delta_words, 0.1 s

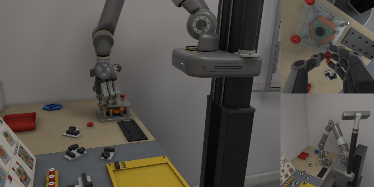R -159 370 1156, 0 100 0, 68 0 -73, 19, tips 0 -20 174, 30 14 176, 0 23 179, -30 14 176. Base. Camera 467, 0 28 96, 100 -2 0

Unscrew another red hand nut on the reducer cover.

R right 0 ccw 29 close 15t500509497i500501500m500489497r500500500 B500500500
